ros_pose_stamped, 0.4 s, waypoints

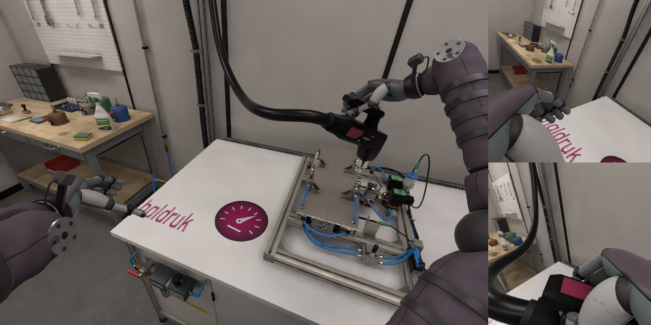R 543 -561 511, 30 64 -71, 94 -31 11, 0, tips 15 41 136, 22 51 140, 4 39 137, -11 41 132, -28 61 121. L 528 70 394, 32 -73 -60, -93 -37 -3, 114, tips 15 24 137, 21 -109 141, 4 -109 141, -13 -110 136, -28 -111 118. Camera 55 -36 757, 78 -31 -55, -37 -93 0
right_pose: {position: {x: 0.5426, y: -0.5609, z: 0.5106}, orientation: {x: -0.736, y: -0.558, z: -0.338, w: 0.179}}
right_gripper: {position: 0.0000}
right_thumb: {thumb_x: 0.0146, thumb_y: 0.0413, thumb_z: 0.1360}
right_index: {index_x: 0.0223, index_y: 0.0506, index_z: 0.1400}
right_middle: {middle_x: 0.0042, middle_y: 0.0393, middle_z: 0.1369}
right_ring: {ring_x: -0.0114, ring_y: 0.0412, ring_z: 0.1317}
right_little: {little_x: -0.0282, little_y: 0.0614, little_z: 0.1208}
left_pose: {position: {x: 0.5282, y: 0.0703, z: 0.3937}, orientation: {x: 0.738, y: -0.506, z: 0.377, w: 0.238}}
left_gripper: {position: 0.1142}
left_thumb: {thumb_x: 0.0150, thumb_y: 0.0244, thumb_z: 0.1374}
left_index: {index_x: 0.0211, index_y: -0.1093, index_z: 0.1406}
left_middle: {middle_x: 0.0040, middle_y: -0.1093, middle_z: 0.1405}
left_ring: {ring_x: -0.0126, ring_y: -0.1100, ring_z: 0.1359}
left_little: {little_x: -0.0280, little_y: -0.1111, little_z: 0.1181}

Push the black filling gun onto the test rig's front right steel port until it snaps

right_pose: {position: {x: 0.5476, y: -0.5648, z: 0.5100}, orientation: {x: -0.745, y: -0.545, z: -0.337, w: 0.184}}
right_thumb: {thumb_x: 0.0189, thumb_y: 0.0689, thumb_z: 0.1235}
right_index: {index_x: 0.0186, index_y: 0.0320, index_z: 0.1316}
right_middle: {middle_x: 0.0045, middle_y: 0.0368, middle_z: 0.1355}
right_ring: {ring_x: -0.0121, ring_y: 0.0432, ring_z: 0.1344}
right_little: {little_x: -0.0280, little_y: 0.0581, little_z: 0.1204}
left_pose: {position: {x: 0.5278, y: 0.0708, z: 0.3939}, orientation: {x: 0.738, y: -0.506, z: 0.378, w: 0.238}}
